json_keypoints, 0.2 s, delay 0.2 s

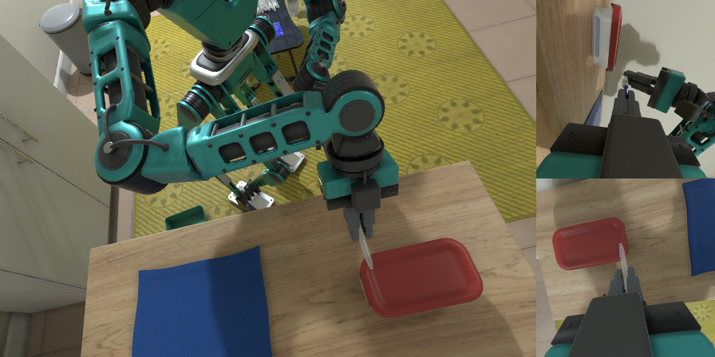R 564 -313 116, 30 -30 -91, -71 -70 0, 10. L 486 -231 108, 70 -71 0, 0 0 100, 4. Camera 597 -480 600, -37 30 -88, 82 56 -15
{"right": {"points": [528.3, -277.0, 224.9, 574.6, -302.6, 116.2, 553.6, -323.4, 116.2]}, "left": {"points": [402.3, -145.7, 108.4, 486.4, -231.3, 120.1, 486.4, -231.3, 96.1]}}

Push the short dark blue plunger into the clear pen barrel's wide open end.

{"right": {"points": [534.2, -281.8, 223.2, 578.2, -312.7, 115.5, 563.9, -326.7, 115.5]}, "left": {"points": [403.2, -146.5, 108.6, 487.3, -232.1, 118.2, 487.3, -232.1, 98.2]}}
